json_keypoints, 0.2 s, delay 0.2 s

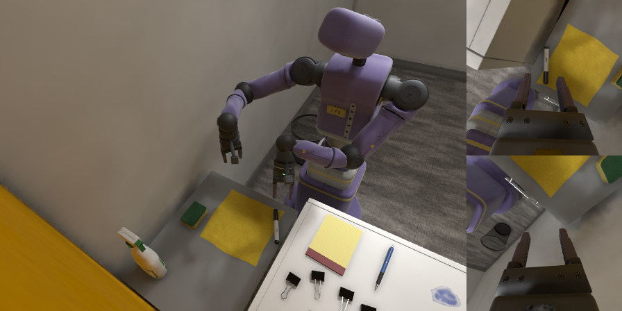R 364 -303 191, -1 0 -100, 77 -64 0, 48. L 415 -71 180, 47 21 -86, 41 -91 0, 42. Camera 894 130 970, -52 -42 -75, -54 84 -9
{"right": {"points": [364.3, -302.7, 311.4, 337.6, -280.9, 191.5, 389.7, -324.4, 191.2]}, "left": {"points": [359.1, -95.7, 282.7, 427.6, -98.9, 179.6, 402.6, -42.6, 179.6]}}

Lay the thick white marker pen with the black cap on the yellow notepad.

{"right": {"points": [363.8, -302.3, 274.5, 337.1, -280.5, 154.6, 389.3, -324.0, 154.3]}, "left": {"points": [359.5, -95.6, 246.2, 428.1, -98.7, 143.1, 402.9, -42.4, 143.1]}}
